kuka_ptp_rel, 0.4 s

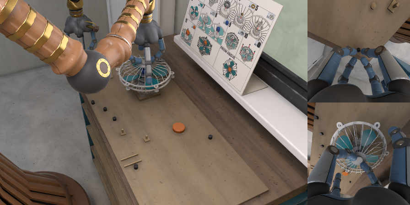R joints 12 33 -59 86 29 -102 66, 630 40 158, -1 0 -100, 96 -28 -1, 21, tips 0 -20 162, 115 0 177, 0 20 162, -115 0 177. L joints 73 73 -134 107 -125 57 -54, 467 400 58, 0 0 -100, -26 -97 0, 24, tips 0 22 179, 22 0 179, 0 -22 179, -22 0 178. Torso joints 573. Base. Camera 230 -881 819, 33 68 -65, 90 -43 0

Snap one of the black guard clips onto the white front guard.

R: PTP_REL {A1 0.35, A2 -0.14, A3 -0.01, A4 0.17, A5 -0.04, A6 0.00, A7 -0.30}
R: GRIP(6.0)
L: PTP_REL {A1 -0.04, A2 -0.02, A3 0.01, A4 0.02, A5 -0.04, A6 0.04, A7 0.07}
L: GRIP(25.1)
